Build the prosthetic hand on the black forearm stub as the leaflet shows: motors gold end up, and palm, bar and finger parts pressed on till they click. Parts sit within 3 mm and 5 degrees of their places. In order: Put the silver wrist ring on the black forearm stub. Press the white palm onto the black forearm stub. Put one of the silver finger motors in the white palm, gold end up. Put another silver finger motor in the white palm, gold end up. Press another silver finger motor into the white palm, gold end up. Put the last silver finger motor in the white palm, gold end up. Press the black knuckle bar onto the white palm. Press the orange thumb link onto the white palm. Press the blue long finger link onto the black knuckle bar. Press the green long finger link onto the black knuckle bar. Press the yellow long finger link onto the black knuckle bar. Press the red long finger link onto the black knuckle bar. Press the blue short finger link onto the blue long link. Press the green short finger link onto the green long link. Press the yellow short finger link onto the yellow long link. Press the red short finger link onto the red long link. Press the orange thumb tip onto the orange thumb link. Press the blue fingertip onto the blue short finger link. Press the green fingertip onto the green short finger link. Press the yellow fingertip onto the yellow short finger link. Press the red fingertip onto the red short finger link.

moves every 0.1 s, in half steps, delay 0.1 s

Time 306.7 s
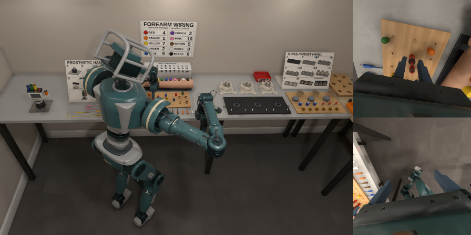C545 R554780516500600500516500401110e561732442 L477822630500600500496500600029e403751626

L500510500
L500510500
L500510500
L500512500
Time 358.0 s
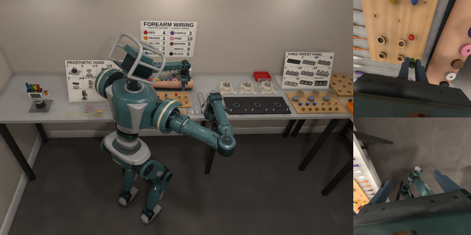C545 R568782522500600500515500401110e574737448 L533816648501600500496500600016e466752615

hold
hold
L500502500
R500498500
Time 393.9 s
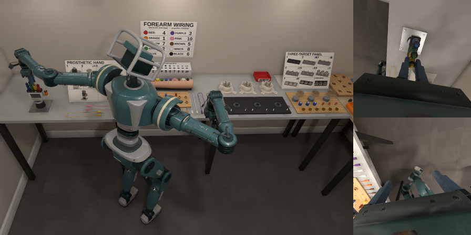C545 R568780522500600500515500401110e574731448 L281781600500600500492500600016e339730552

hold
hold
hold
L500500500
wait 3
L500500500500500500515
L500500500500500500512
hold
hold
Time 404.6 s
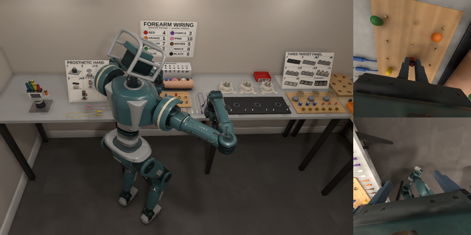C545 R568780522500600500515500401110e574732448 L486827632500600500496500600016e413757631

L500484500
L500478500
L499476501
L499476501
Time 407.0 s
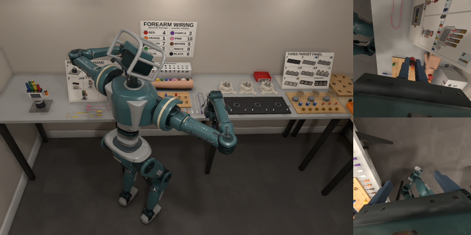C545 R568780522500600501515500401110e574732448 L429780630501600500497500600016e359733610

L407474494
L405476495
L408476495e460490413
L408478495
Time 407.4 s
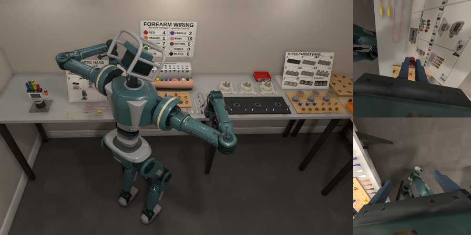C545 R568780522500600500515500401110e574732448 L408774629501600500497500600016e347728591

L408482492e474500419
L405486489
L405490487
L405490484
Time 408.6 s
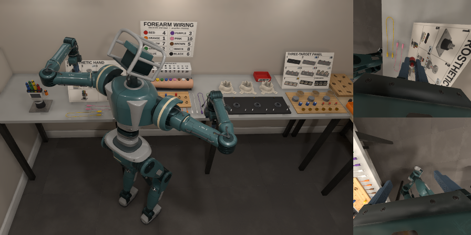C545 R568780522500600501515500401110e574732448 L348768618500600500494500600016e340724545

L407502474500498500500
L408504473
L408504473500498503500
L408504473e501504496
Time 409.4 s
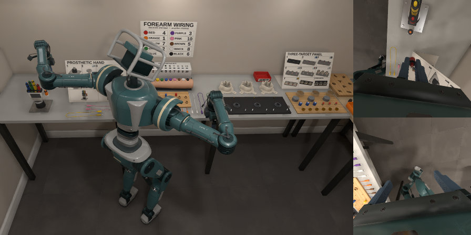C545 R568780522500600501515501401110e574732448 L308769606500600500492500600016e341726540

L415502477
L424502480
L439502484
L458502488
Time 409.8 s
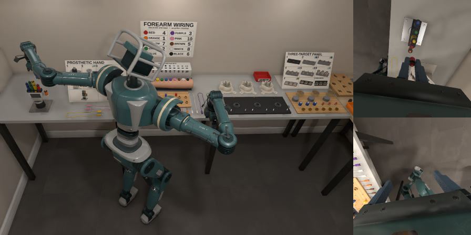C545 R568780522500600501515500401110e574732448 L290770601501600500492500600016e340724545

L477502494
hold
hold
hold
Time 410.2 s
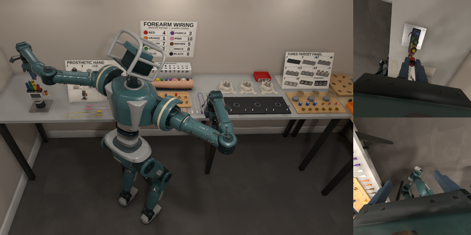C545 R568780522500600500515500401110e574732448 L286770600500600500492500600016e340724548

hold
L501502501
L501506501
L503512500
L503516500
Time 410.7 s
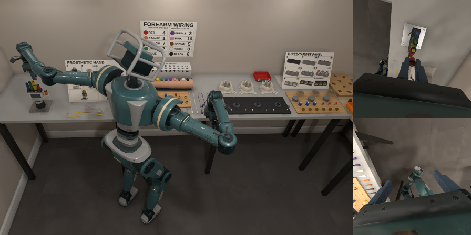C545 R568780522500600500515500401110e574732448 L286771600500600500492500600016e340724548

L501520501
L500522500e497518500
L501520499
L503516500
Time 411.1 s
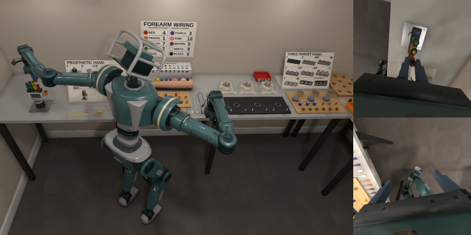C545 R568780522500600501515500401110e574732448 L287775600500600500492500600016e340727547

L501512501
L500510500
hold
hold
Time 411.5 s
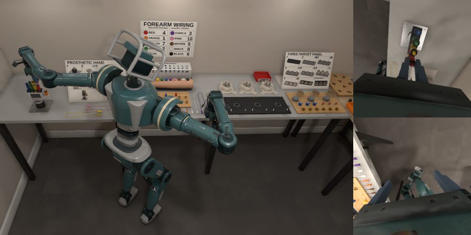C545 R568780522500600500515500401110e574732448 L287778600500600500492500600016e340729547

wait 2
L499500501
hold
L500500500
hold
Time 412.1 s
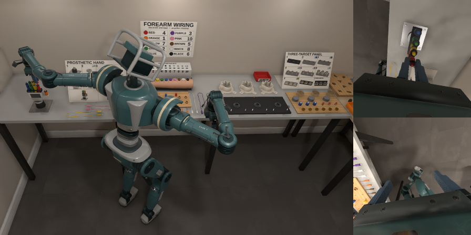C545 R568780522500600500515500401110e574732448 L287778600500600500492500600016e340729547

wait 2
L499502499
L499504499
L497504500
L499504499
L500506500
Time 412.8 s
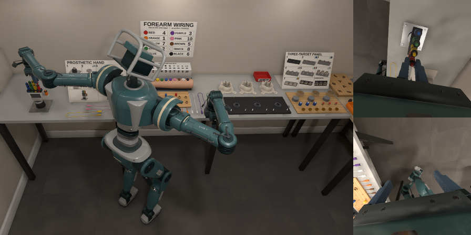C545 R568780522500600500515500401110e574732448 L287778600500600500492500600016e340729547

L500506500
L500506500
L500508500
L500508500
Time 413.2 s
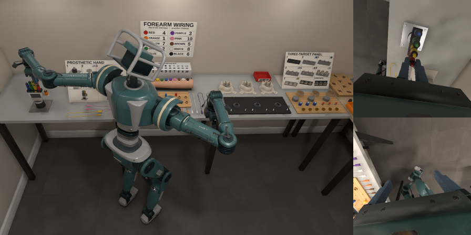C545 R568780522500600500515500401110e574732448 L287780600500600500492500600016e340729547

L500506500
L500506500
L500508500
L500508500
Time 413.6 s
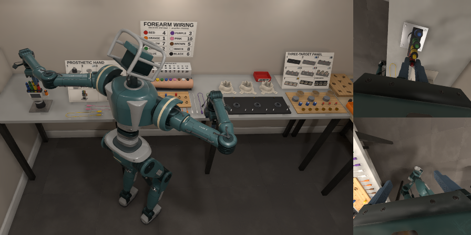C545 R568780522500600500515500401110e574732448 L286781600500600500492500600016e340730547

L500506500
L500506500
hold
L500508500
hold
L500500500
hold
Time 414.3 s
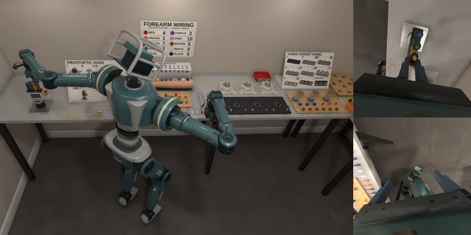C545 R568780522500600501515501401110e574732448 L286782600500600500492500600016e339730547

hold
hold
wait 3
L503500500
hold
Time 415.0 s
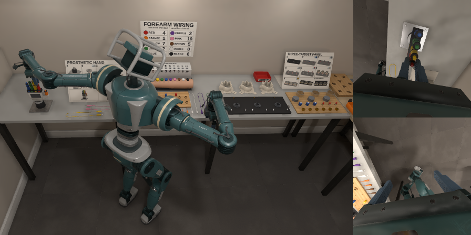C545 R568780522500600500515500401110e574732448 L286782600500600500492500600016e340730547

L501500499500500497500
L500500500500500500500
L503500500500500500500
hold
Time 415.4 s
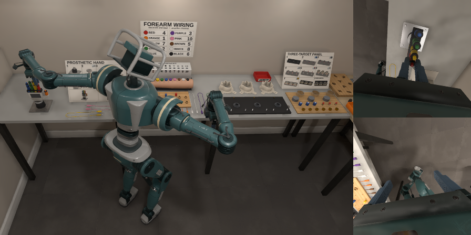C545 R568780522500600500515500401110e574732448 L286782600500600500492500600016e340730547

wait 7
L503498500
hold
hold
L503496500
hold
hold
hold
hold
L501498499
hold
hold
hold
L500500500
hold
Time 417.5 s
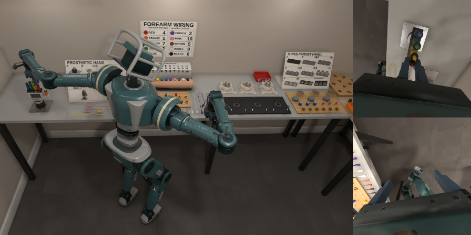C545 R568780522500600500515500401110e574732448 L286782600500600500492500600016e340730547

hold
hold
L500500500500500500514
hold
hold
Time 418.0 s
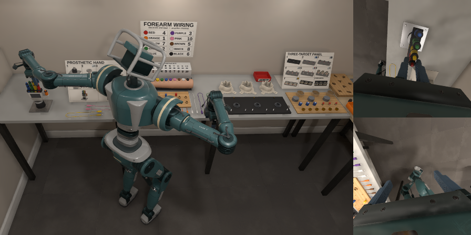C545 R568780522500600500515500401110e574732448 L286782600500600500492500600024e340730547

hold
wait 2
L500492500
L501482501
L500474500
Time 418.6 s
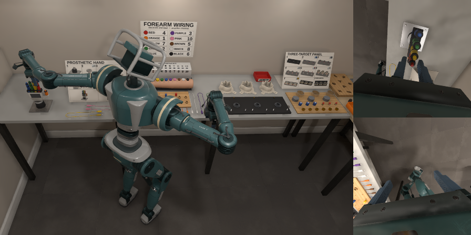C545 R568780522500600500515500401110e574732448 L286781600500600500492500600030e340730547

L501472499
L499476499
L500478500
L501474501
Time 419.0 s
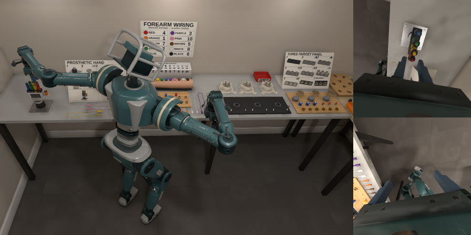C545 R568780522500600500515500401110e574732448 L286776600500600500492500600030e340727547

L508468503
L530466507
L555470513
L578482519e506500466
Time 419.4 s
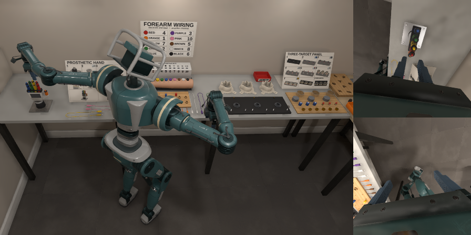C545 R568780522500600500515500401110e574732448 L289769601500600500492500600030e340724546

L590494523
L593502526
L593502526
L593504526
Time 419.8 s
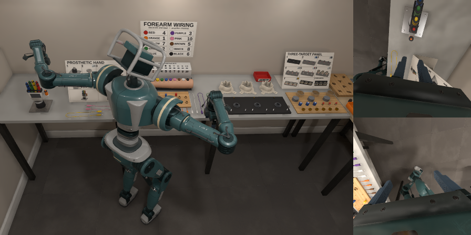C545 R568780522500600500515500401110e574732448 L307767605499600500492500600030e341724539

L592506525e500508497
L590506526
L590506529
L592506530
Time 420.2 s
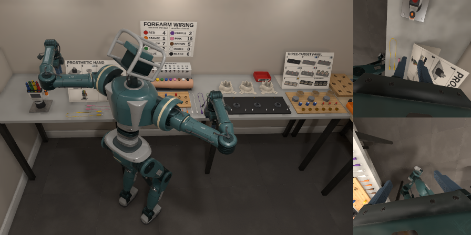C545 R568780522500600500515500401110e574732448 L327768610500600500492500600030e342725538

L593508529e494504525
L592510530
L590510532
L590510532
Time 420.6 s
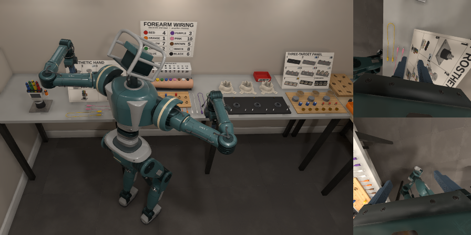C545 R568780522500600500515500401110e574732448 L346770617500600500492500600030e341725543

L590510532e493502552
L592510527
L590510523
L592510519
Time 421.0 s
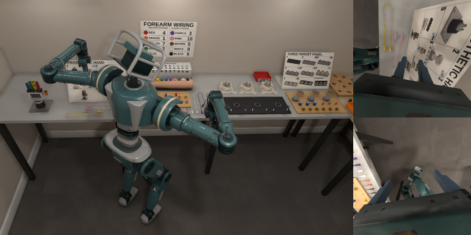C545 R568780522500600501515500401110e574732448 L366772623500600500492500600030e339724553

L593512520
L593514520e505510576
L592518519
L593520515499502499500
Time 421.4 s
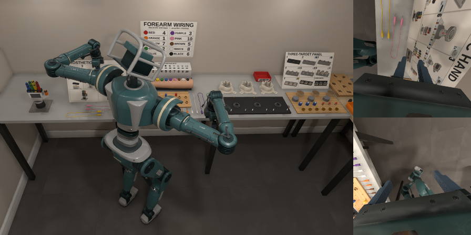C545 R568780522500600500515500401110e574732448 L386774627500600500492500600030e340724568

L592520510
L593520509501502499500
L592520508501502499500
L592520508
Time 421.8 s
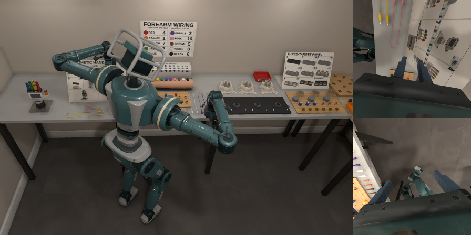C545 R568780522500600500515500401110e574732448 L406779630500600500493500600030e345726587

L592518510500502500500
L590522512500504500500
L590526512
L589534513
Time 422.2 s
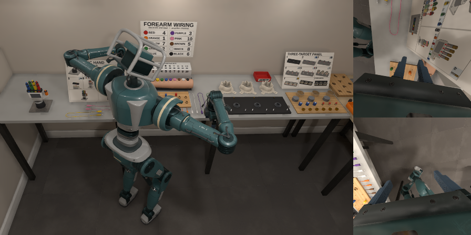C545 R568780522500600500515500401110e574732448 L425783632500600499495501600030e355731606

L586540513
L582544515
L576548517501502499500
L575552519
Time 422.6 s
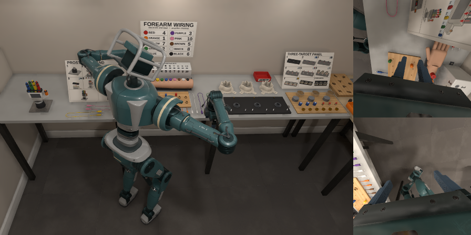C545 R568780522500600500515500401110e574732448 L444791635500600499495501600030e371738620

L575556519e566526536
L573558520
L569558519
L552564513
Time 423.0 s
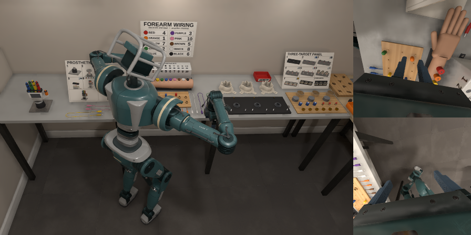C545 R568780522500600500515500401110e574732448 L460803639500600500496500600030e386745628

L532568507
L516558504
L506542503
L501522501
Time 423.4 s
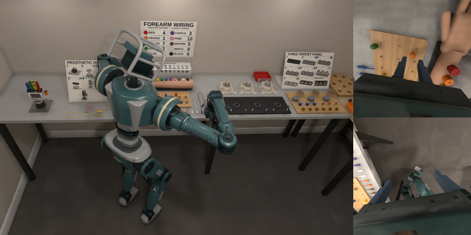C545 R568780522500600500515500401110e574732448 L468817640500600500496500600030e395751630

hold
L500500500
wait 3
L500502500
L501506501
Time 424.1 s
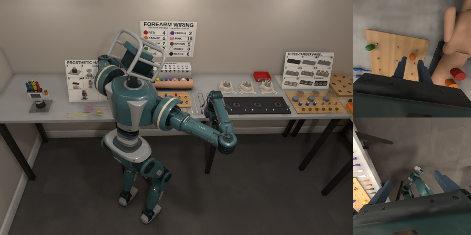C545 R568780522500600500515500401110e574732448 L468820641500600500496500600030e395752630

L501508501
L501508501
L501508501
L501510501
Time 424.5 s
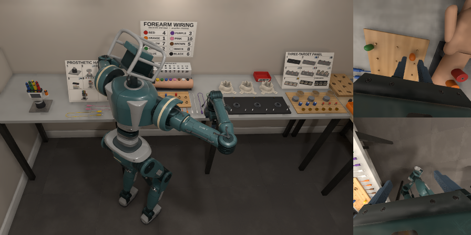C545 R568780522500600500515500401110e574732448 L469821641500600500496500600030e395753630

L500512500
L500512500
L500510500
L501510501
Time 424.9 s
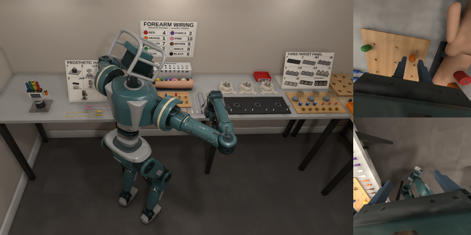C545 R568780522500600500515500401110e574732448 L469823641500600500496500600030e396754629

L501510501
L500512500
L500512500
L500510500
